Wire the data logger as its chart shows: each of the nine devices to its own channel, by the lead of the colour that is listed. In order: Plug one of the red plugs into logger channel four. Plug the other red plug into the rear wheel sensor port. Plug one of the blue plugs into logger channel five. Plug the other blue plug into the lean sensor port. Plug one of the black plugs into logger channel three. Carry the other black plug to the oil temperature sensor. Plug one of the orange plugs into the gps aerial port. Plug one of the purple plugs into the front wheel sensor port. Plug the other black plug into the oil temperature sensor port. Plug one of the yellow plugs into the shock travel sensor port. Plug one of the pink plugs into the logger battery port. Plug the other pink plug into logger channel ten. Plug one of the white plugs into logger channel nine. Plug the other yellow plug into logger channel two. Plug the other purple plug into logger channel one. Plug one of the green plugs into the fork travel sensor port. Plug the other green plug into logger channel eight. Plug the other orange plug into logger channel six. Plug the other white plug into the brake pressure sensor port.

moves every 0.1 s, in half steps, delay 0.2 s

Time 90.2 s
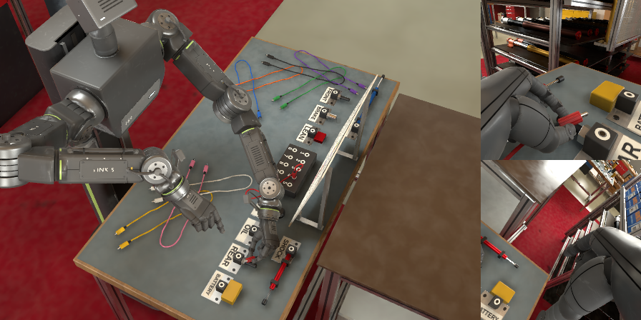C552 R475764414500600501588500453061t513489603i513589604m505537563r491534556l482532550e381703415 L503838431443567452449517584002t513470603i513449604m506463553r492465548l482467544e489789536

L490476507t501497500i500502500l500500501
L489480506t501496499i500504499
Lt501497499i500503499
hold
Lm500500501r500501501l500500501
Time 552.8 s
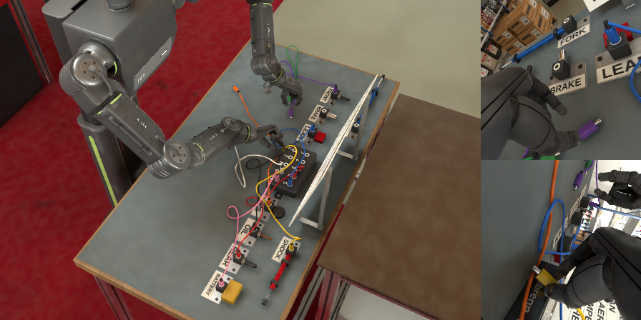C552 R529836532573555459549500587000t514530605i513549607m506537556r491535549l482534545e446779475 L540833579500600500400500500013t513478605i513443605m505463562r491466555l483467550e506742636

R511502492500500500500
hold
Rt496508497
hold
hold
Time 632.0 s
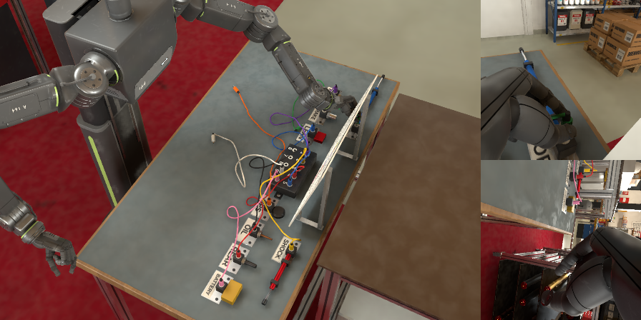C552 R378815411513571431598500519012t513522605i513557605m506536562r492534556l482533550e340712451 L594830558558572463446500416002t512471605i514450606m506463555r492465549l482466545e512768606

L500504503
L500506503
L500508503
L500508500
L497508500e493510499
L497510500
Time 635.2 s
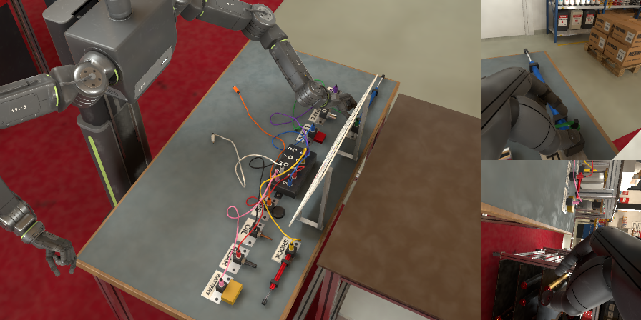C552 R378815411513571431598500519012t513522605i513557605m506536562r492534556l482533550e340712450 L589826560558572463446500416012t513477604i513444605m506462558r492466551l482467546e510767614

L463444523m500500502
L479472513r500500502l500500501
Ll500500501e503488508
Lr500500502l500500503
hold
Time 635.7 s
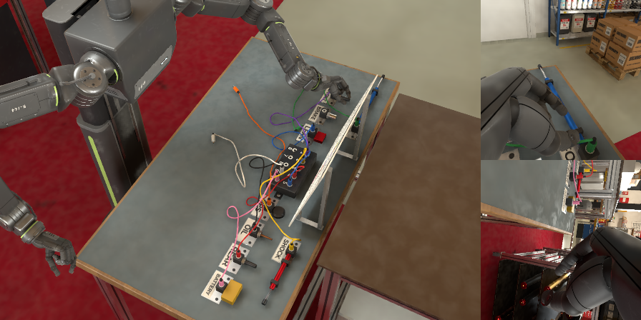C552 R378815411514571431598500519012t513522605i513557605m506536562r492534556l482533550e340711451 L582813565558572463446500416011t513477604i513444605m505463562r492466554l482467548e509762623

hold
L493500504t500498500i500502500
L486490508500504500500t500496499i500505499l501500499
L476488516503510503500t500499500i500502500l501500500
L470486518503518506500t500497499i500504499l500500499
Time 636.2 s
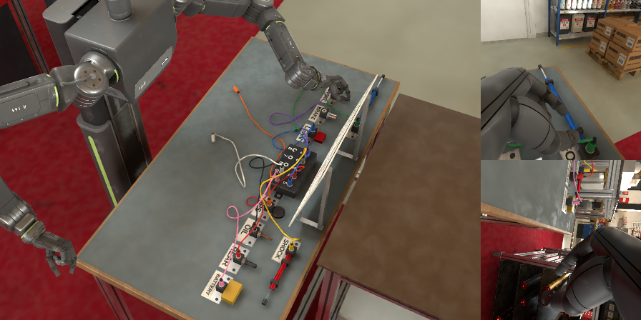C552 R378815411513571431598500519012t513522605i513557605m506536562r492534556l482533550e340712451 L582813565558572463446500416010t513476604i513445605m505463562r492466555l482467550e509761624

L467488518506526508500t499501500i499499500l500501500
L469492517508534511500
L469498514511540511500t500501501
R499502501 L470500510513542513500
L473504507513542513500
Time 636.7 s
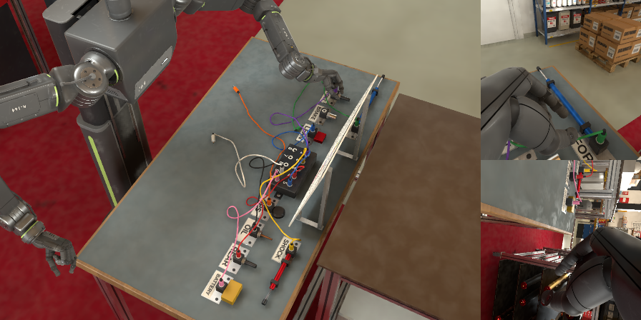C552 R378815411513571431598500519012t513522605i513557605m506536562r492534556l482533550e340712451 L575810568547577457432500427008t512475604i513447605m505463562r492466555l482468550e505756634

L476510507514542511500
L477512506516544510500
L477512503514544509500
L479514501516544507500
L479516501516542507500
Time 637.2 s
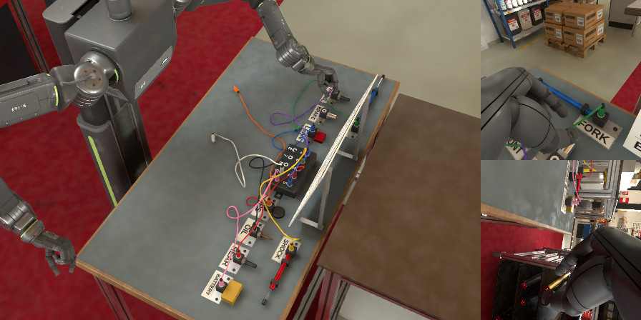C552 R378815411513571431598500519012t513522605i513557605m506536562r492534556l482533550e340711451 L569810569526585454412501452008t513475605i513446605m505463562r492466555l482468550e502750640

L479518501517542506500
L482518501517542506500
L480520500517544503500e500482506
L482522499517544503500
L482524499518542501500
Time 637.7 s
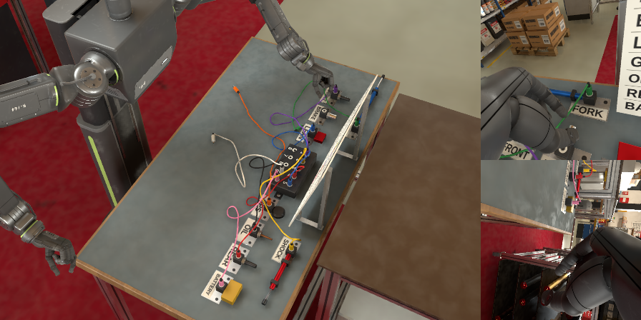C552 R378815411513571431598500519012t513522605i513557605m506536562r492534556l482533550e340711451 L565812569509591459402501479008t513475605i513446605m505463562r492466555l482468550e501747643

L479524499517542500500
L477522497517542500500
L476522496517542497500
L477524494517542497500
L476526493516544496500
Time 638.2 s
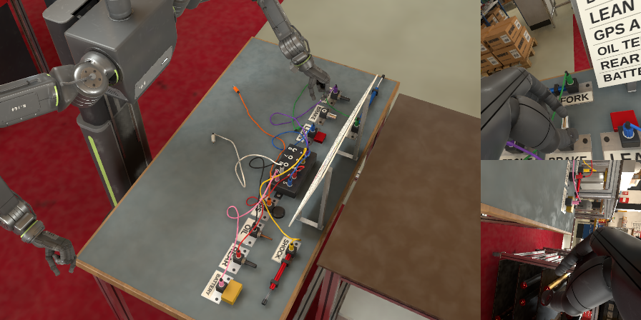C552 R378815411513571431598500519012t513522605i513557605m506536562r492534556l482533550e340711451 L560816569496596472401500515008t513475605i513446605m505463562r492466555l482468550e502745643

L476528493517544494500
L477528494516542493500
L476534493516542493500
L473538490514542492500
L470544487516542490500
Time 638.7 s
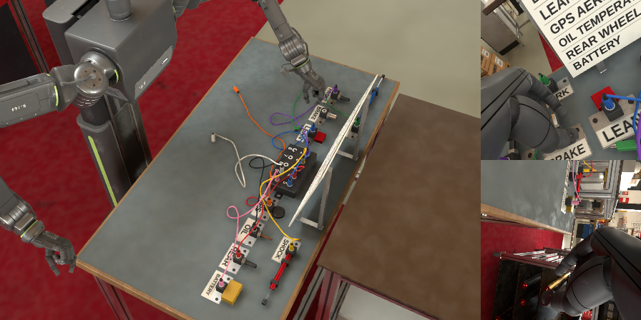C552 R378815411513571431598500519012t513522605i513557605m506536562r492534556l482533550e340711451 L556820568493599486410500543008t513475605i513446605m505463562r492466555l482468550e502745642

L472548486513538490500
L475554486511532492500
L477554486507526493500
L480546489504518496500
L486538491
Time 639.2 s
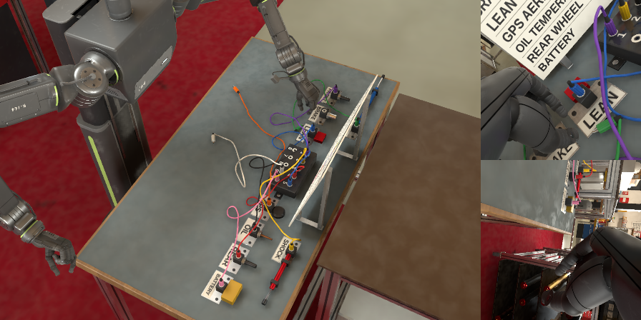C552 R378815411513571431598500519012t513522605i513557605m506536562r492534556l482533550e340711451 L550829565498600498428500569008t513475605i513446605m505463562r492466555l482468550e504749639

L493524496
hold
hold
hold
hold
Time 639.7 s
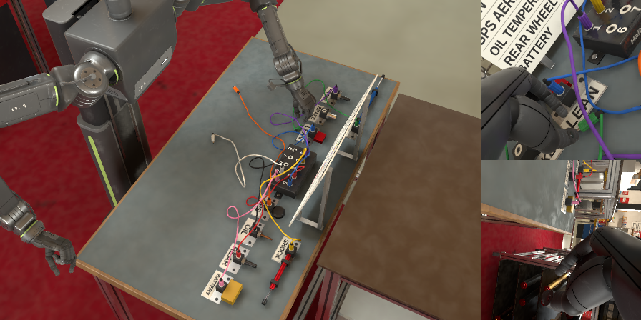C552 R378815411513571431598500519012t513522605i513557605m506536562r492534556l482533550e340711451 L548834563499600500432500574008t513475605i513446605m505463562r492466555l482468550e505751637

hold
L499510501
L499512501
hold
L500510500
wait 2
L499508501
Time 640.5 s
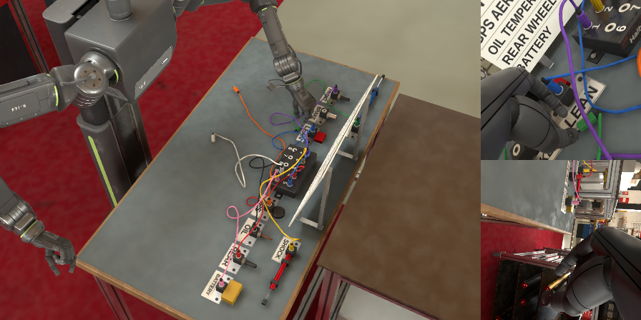C552 R378815411513571431598500519012t513522605i513557605m506536562r492534556l482533550e340711451 L548835563499600500432500574008t513475605i513446605m505463562r492466555l482468550e505751637

L499516499
L499526493501498499500
L496534490e506516486
L492536492
L490534490
L490532490
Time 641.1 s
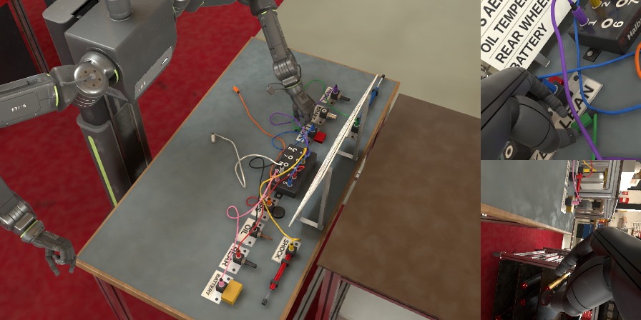C552 R378815411513571431598500519012t513522605i513557605m506536562r492534556l482533550e340711451 L548838562500600500432500573008t513475605i513446605m505463562r492466555l482468550e505753636

L493526493
L494522494
L497516497
hold
Li500499501
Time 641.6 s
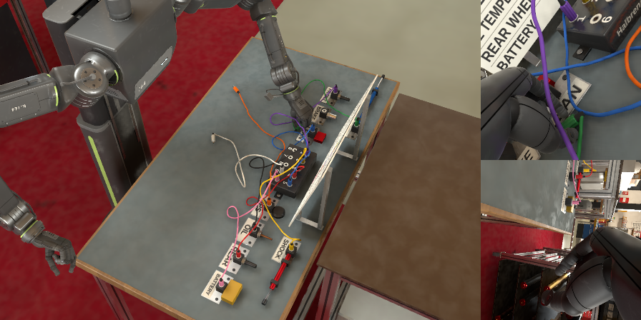C552 R378815411514571431598500519012t513522605i513557605m506536562r492534556l482533550e340711451 L546842560500600500432500573008t513475605i513447605m505463562r492466555l482468550e506756633

Li500498501
hold
Lt500497500i500500501
Lt500494500i500503501
hold
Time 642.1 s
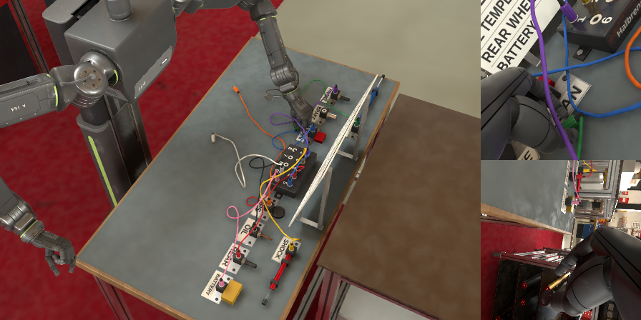C552 R378815411514571431598500519012t513522605i513557605m506536562r492534556l482533550e340711451 L546842560501600500431501573007t513475605i513448605m505463562r492466555l482468550e506757633

Lt500494500i501505500
L496516504t500497499i501503499
L492516508t500494498i501506498m500501499r500500499l500499499
L487516513i501507498m500501498r500500498
L486516517l500499498
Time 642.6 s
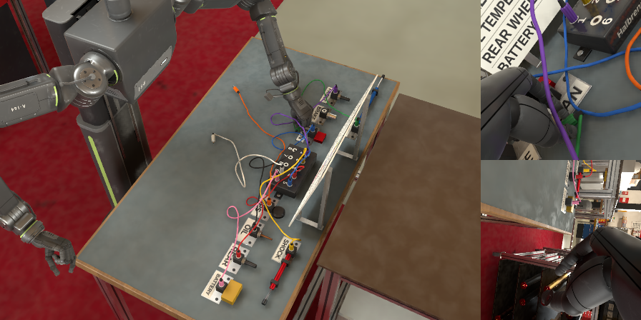C552 R378815411514571431598500519012t513522605i513557605m506536562r492534556l482533550e340711451 L546842560501600500431501573003t513471605i513449606m505463562r492466555l482468550e506756633

L486516517m500500498r500500498
hold
hold
hold
L497514506
